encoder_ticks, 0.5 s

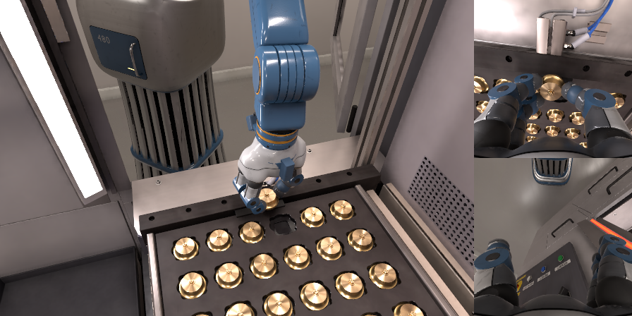R joints -31 38 -1 96 -20 58 -48, 446 33 404, 0 0 -100, 0 100 0, 115, tips 0 -72 116, 15 70 117, -15 70 117. L joints 51 59 7 54 -21 54 -73, 442 602 168, 3 -4 -100, -81 58 -5, 23, tips 0 22 115, 16 -23 118, -16 -23 117. Torso joints 430. Camera 790 748 596, -63 -37 -68, -49 87 -2
1698,2481,2038,3136,1823,2711,1504,115,0,-72,116,15,70,117,-15,70,117,2627,2722,2133,2665,1806,2661,1217,23,0,22,115,16,-23,118,-16,-23,117,430

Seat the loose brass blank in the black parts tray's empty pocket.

1698,2481,2038,3136,1823,2710,1504,115,0,-72,116,15,70,117,-15,70,117,2623,2765,2122,2562,1830,2711,1277,8,0,20,114,15,-18,116,-15,-20,116,430
